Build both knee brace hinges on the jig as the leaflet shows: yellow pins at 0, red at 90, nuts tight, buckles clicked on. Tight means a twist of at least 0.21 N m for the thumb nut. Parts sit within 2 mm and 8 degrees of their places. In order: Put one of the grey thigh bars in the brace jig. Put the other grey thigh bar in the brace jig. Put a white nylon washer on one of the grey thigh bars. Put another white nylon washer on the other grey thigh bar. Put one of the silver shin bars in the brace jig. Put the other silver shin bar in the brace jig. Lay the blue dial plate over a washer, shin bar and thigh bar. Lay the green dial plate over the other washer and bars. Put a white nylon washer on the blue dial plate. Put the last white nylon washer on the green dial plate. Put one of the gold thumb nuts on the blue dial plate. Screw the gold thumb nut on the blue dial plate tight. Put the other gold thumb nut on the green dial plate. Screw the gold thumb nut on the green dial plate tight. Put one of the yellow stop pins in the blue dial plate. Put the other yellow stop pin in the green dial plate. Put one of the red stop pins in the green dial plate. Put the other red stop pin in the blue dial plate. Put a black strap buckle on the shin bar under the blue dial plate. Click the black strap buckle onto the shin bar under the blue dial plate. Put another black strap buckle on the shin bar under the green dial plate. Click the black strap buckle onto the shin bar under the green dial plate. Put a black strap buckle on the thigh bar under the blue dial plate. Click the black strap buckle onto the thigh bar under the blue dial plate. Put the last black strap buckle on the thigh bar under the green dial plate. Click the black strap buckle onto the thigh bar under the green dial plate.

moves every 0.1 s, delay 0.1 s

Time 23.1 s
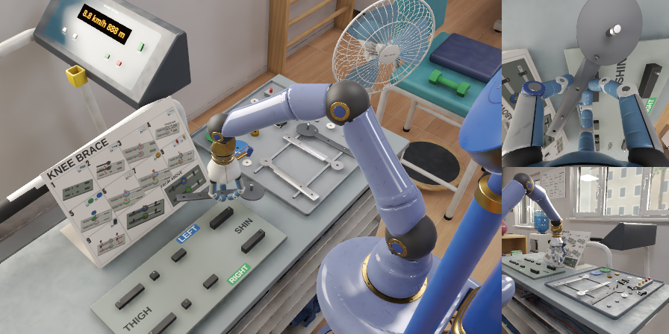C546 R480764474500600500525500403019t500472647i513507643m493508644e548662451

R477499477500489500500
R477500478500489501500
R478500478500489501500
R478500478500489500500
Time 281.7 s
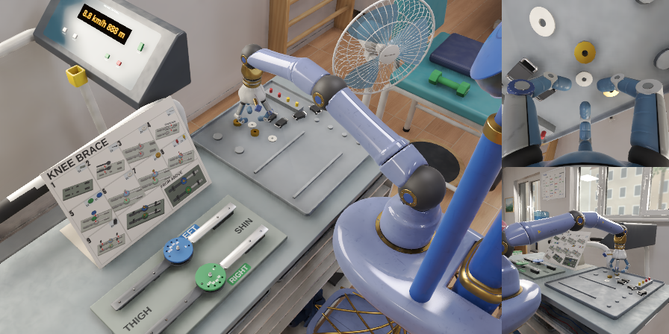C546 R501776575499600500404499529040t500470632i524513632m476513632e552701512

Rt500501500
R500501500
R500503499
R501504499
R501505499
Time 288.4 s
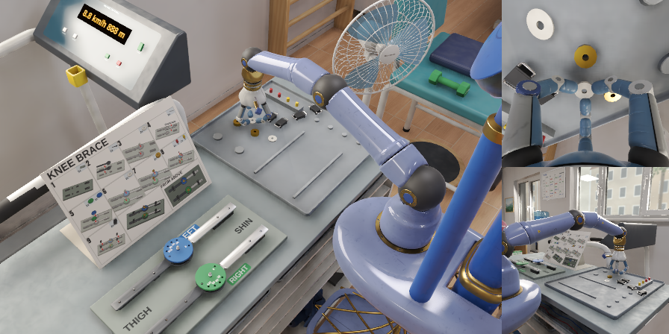C546 R501779574499600500404499529023t500479632i517509632m484510632e553700511

R499496478
R498494473
R497493469
R497493468
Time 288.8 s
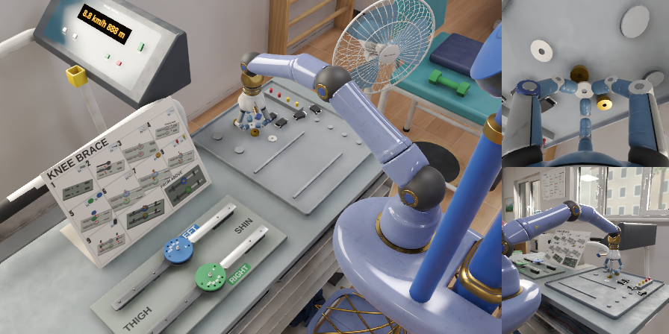C546 R501777564499600500404499529023t500479632i517509632m484509632e553689506

R496492468i496499499m503496498
R496492468
R495492467
R495492468
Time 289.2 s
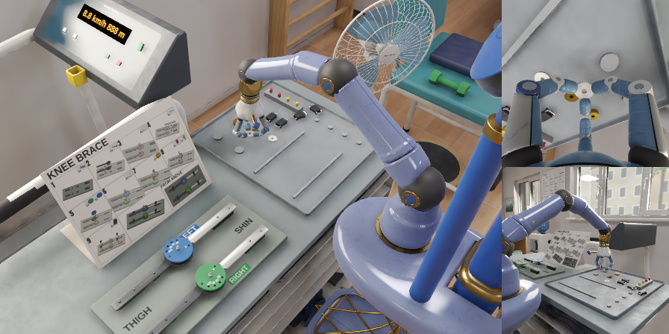C546 R499774550499600501404499529023t500479633i516509633m483509632e553678497

R495492468
R495492467
R496492467
R496493468
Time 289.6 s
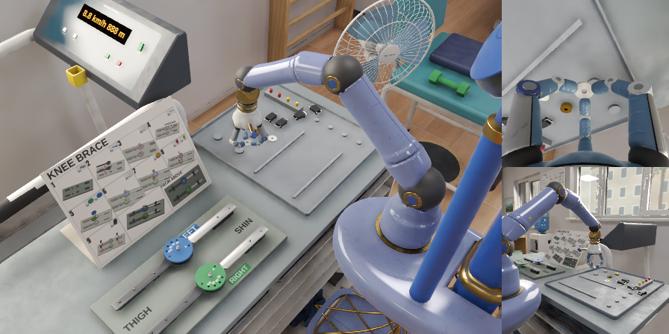C546 R497770536499600501404499529023t500479633i516509633m483509632e554671489

R495493468
R495493468t500504498i497497498
R495493467
R494495467
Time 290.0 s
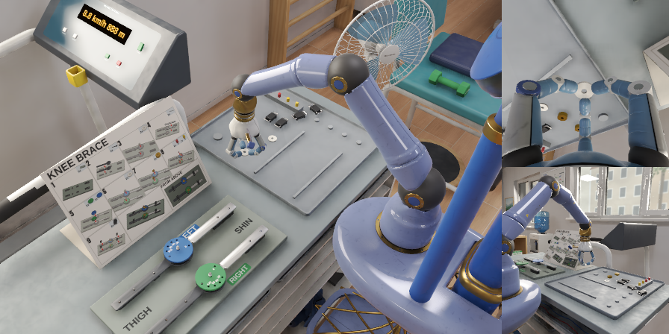C546 R495767522499600501404499529023t500479633i516509633m483509632e555665481

R491496468
R487497467
R484499467
R482500466
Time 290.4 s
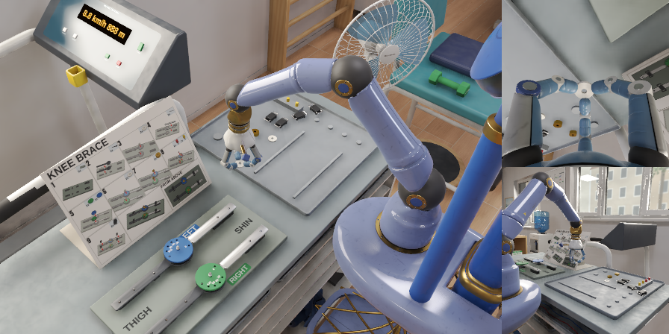C546 R491766507499600501404499529023t500479633i516509633m483509632e554662474

R481499465
R481499465
R480500466
R480501467
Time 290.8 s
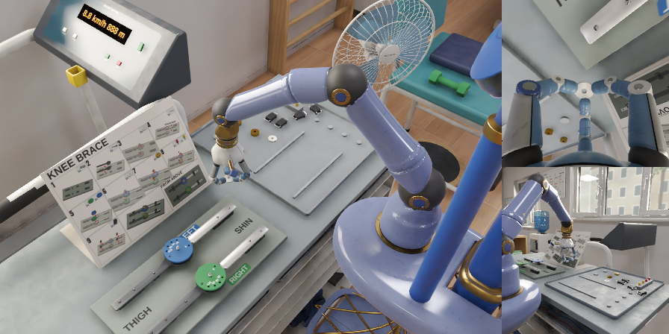C546 R483765492500600500404500529023t500479633i516509633m483509632e551663468

R481502467
R481501466
R481501464
R481501464
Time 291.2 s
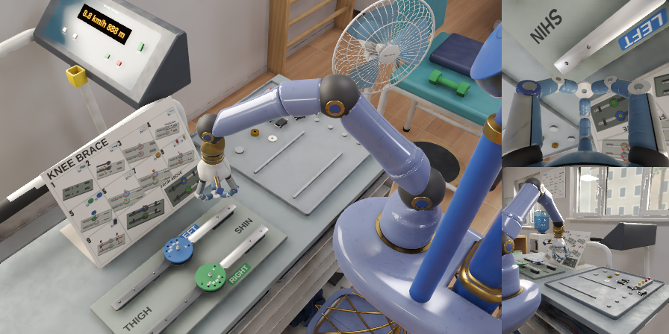C546 R475766477500600500404500529023t500479633i516509633m483509632e546667462

R481500464
R481500465
R481501466
R481501467
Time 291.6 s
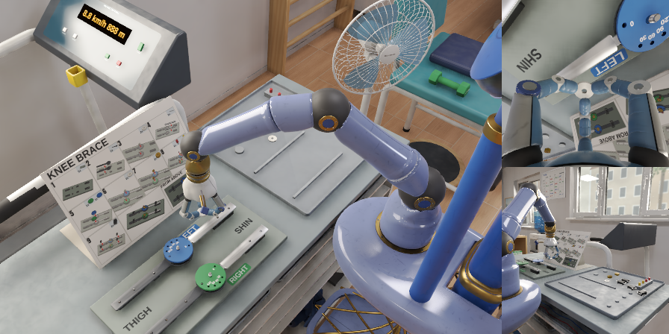C546 R466766461500600500404500529023t500479633i516509633m483509632e540671455

R482501467
R484500470
R486500475
R489502481
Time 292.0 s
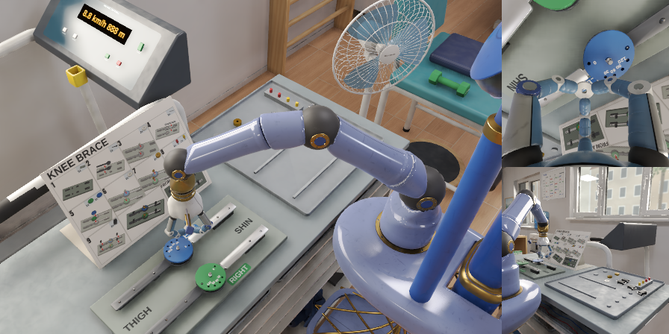C546 R458767447500600500404500529023t500479633i516509633m483509632e535678449

R491503486
R493503489
R494503491
R495503492
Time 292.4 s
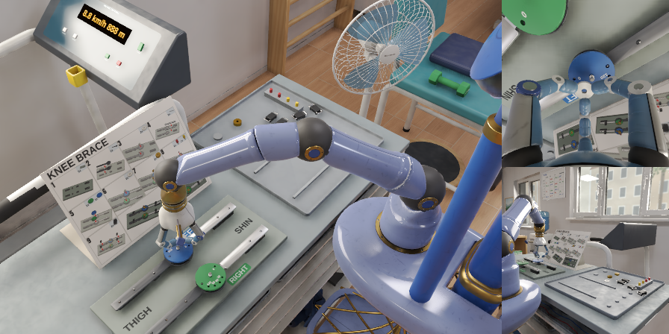C546 R454768440500600500404500529023t500479633i516509633m483509632e532683445

R496502494
R497501496
R498501497
hold
